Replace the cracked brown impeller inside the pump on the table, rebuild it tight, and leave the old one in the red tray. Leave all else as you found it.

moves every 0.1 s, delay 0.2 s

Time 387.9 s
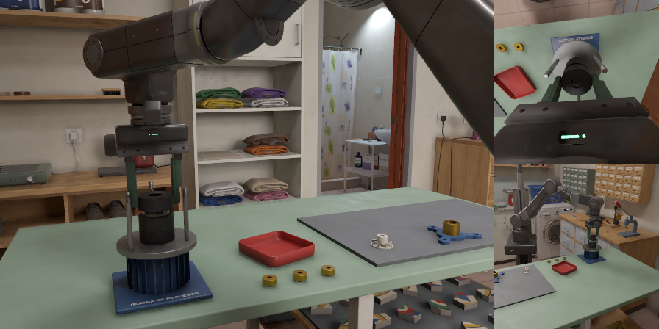C509 R462542417500600500406500466057e525465351

R501493499
R500493500
R500493500
R501494499
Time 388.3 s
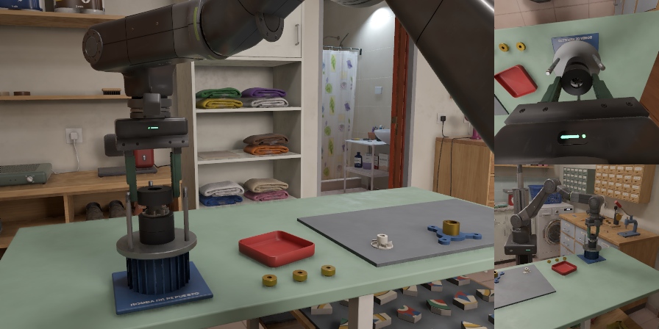C509 R462539417500600500406500466057e525465351

R501495499
R501497499
hold
hold
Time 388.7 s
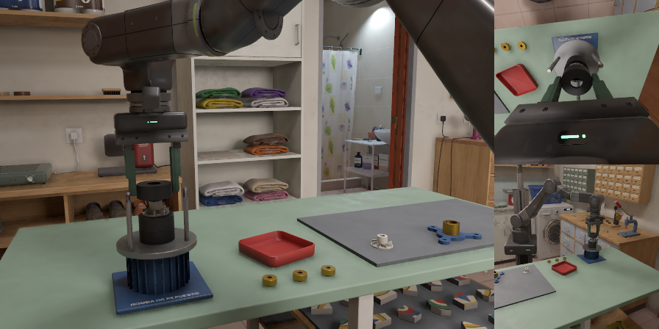C509 R462538417500600500406500466057e525465350

R501492499
R501484499
R503475499
R508470501
R522478510
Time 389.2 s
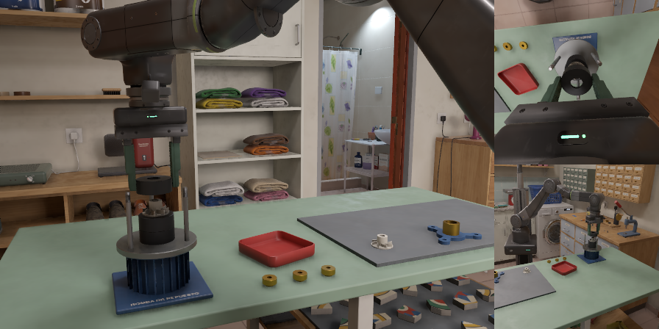C509 R462535417500600500406500466057e525465350

R535490518
R541499522
R542501522
R543503521
